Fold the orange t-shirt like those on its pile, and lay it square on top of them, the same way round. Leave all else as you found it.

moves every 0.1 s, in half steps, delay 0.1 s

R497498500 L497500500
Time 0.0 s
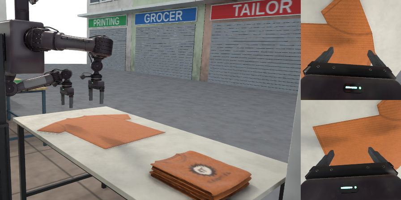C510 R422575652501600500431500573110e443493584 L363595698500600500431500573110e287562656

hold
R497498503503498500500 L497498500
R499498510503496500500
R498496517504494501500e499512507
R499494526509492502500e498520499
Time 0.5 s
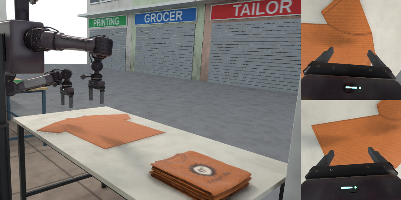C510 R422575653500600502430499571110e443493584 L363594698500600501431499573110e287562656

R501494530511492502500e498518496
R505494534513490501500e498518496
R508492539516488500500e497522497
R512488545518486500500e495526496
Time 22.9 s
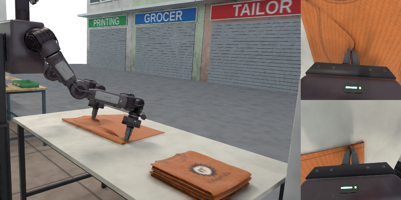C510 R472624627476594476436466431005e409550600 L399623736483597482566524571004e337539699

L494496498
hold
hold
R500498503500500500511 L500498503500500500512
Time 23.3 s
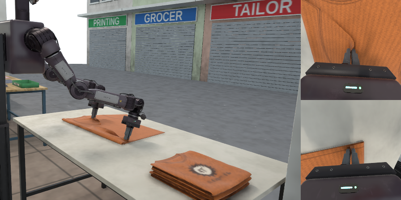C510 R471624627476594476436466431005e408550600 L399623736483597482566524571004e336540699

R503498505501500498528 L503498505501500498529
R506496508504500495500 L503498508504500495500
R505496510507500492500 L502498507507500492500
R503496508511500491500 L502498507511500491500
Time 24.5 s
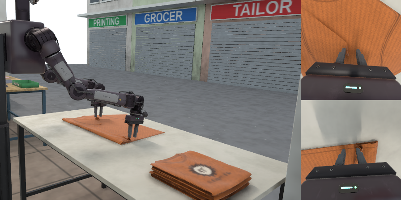C510 R480622635491599492433488427033e407551600 L407621745499600499568501573033e334543698

R499474504511500491500 L499474504508500491504
R496470502509500492500 L497470500508500491500
R497466503508500491500 L497464500509500492500
R497464503 L499462502507500495503
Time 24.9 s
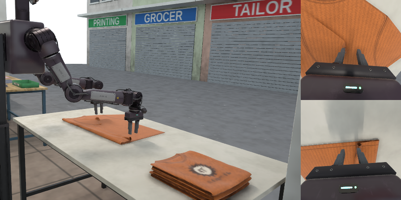C510 R480617636497600499432497427038e403553599 L408616746505600505568493573037e329547696

R499462502501500498505 L499462502501500498506
R500462503 L499464502
R499464504 L499466502500500500505
R499468502 L499470502
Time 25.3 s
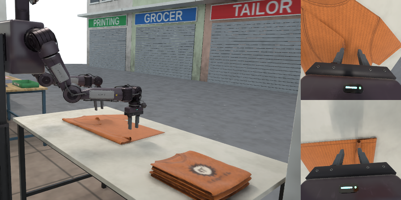C510 R481608637499600501432500427043e400554601 L408607746507599508567490573045e327549695

R498474499 L499476502
R497484500 L497486500
R497492500500500500505 L498494499
R497498500
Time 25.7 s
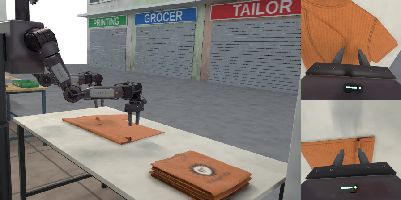C510 R481604637499600501432500427043e400554603 L408603746507599508567489573045e327549695

hold
hold
R497496500500500500497
hold
hold
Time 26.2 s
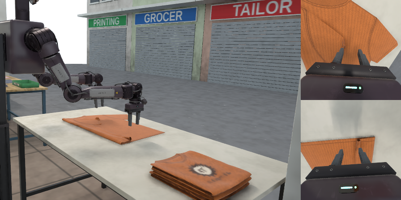C510 R481604637499600501432500427048e400554603 L409603746507599508567490573045e327549695

hold
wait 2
L497498500
L499498502
hold
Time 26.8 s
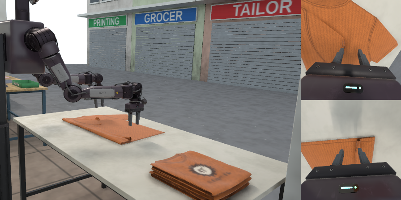C510 R481604637499600501432500427045e400554603 L409603746507599508567490573045e327549695

hold
hold
B502498500
B510492500
R498500499 B520484500
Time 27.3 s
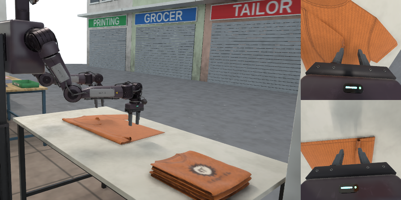C510 R481604637499600501432500427045e401554603 L409603747507599508567490573045e328548695

B529477500
B536472500
B540469499
B540468499
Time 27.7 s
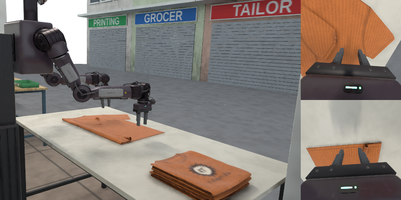C510 R493604639499600501432500427045e416554604 L421603748507599508567489573045e343548697

B537471500
B532476500
B524482500
B514489500
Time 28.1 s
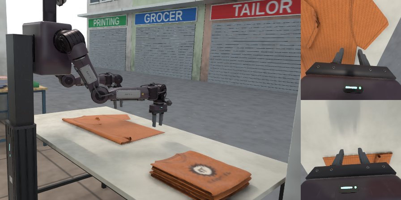C510 R518605640499600501432500427045e436554606 L446603750506599508568490573045e363549698

hold
L491496498
hold
hold
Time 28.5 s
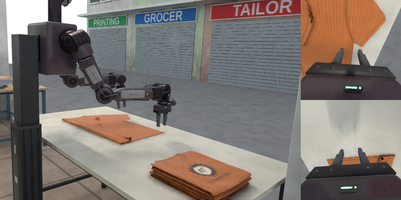C510 R522604641499600501432500427045e440554607 L450603750507599508568490573045e367549699

hold
hold
hold
hold
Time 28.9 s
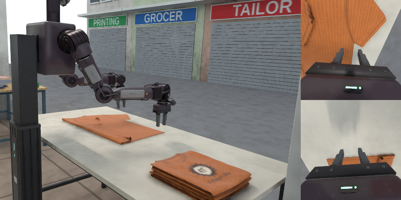C510 R522604641499600501432500427045e441554607 L450603750507599508568490573045e368548699

hold
hold
R498496509 L498496509503504503500
R500494518500500500503 L498494517505508504500
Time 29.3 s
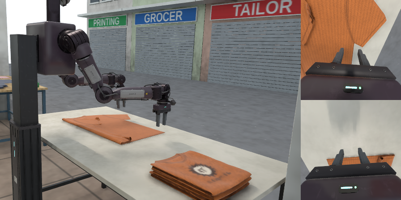C510 R521604641499600501432500427045e441554607 L449603750507599508568490573045e368548699

R500490524 L497492521507512504500
R500486527 L496490523509514505500
R498484530 L495488527509514505500
R497486531500500500494 L495490530508516507500
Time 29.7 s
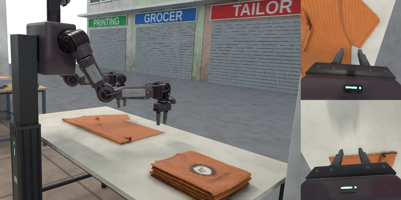C510 R522603645499600501432500427048e442553609 L450602754505599512573488568045e368547702

R497486534 L494488532509518508500
R498486536500500500493 L495486533512518508503
R500484537 L495486536513518506500
R500484537 L495486536512518508500
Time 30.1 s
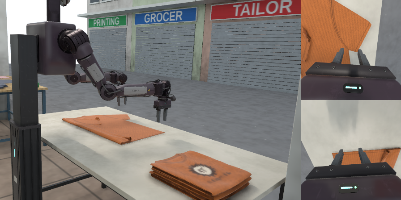C510 R522600653499600501432500427048e445550612 L449600762501598520582488555045e369543708

R498484538 L495486536512520508500
R496482539 L497486534512520508503
R497480540500500497500 L498486536512520508495
R500482540500500497497 L498486536513520509500
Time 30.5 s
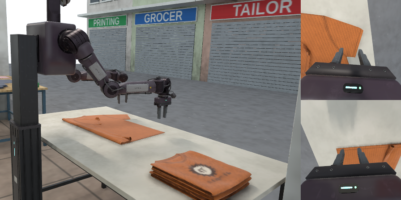C510 R523597661499600501432500427041e447547616 L449597769499596528590489543048e369540713

R498484538500500500507 L498484536512520508500
R498484538 L498484536512520508500
R498484536 L497484534512518508500
R497484534501500498500 L498484533512518508500
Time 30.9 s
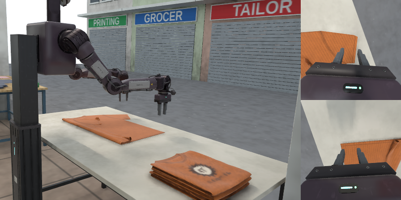C510 R523594671499600500432500427038e451543620 L450594778497592538596492526043e370535717

R498486533 L497486531510518506500
R499488531500500500503 L496488529510516506503
R499488528 L499488526509514505500
R498488527501500498494 L499488523509514505500
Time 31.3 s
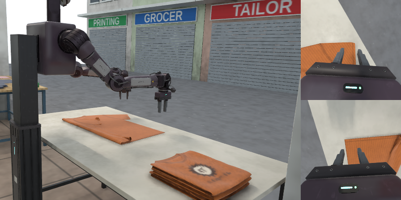C510 R524591677500600500432500427041e453539623 L450592785498589545599495514043e370532721

R497488521 L497490519509512505500
R498488517 L495490515506510505497
R498492509500500500504 L496494507
hold
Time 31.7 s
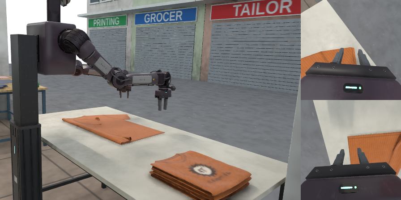C510 R524589683500600501432501427041e455536626 L450590790499586551600499504046e370529723

hold
hold
hold
hold
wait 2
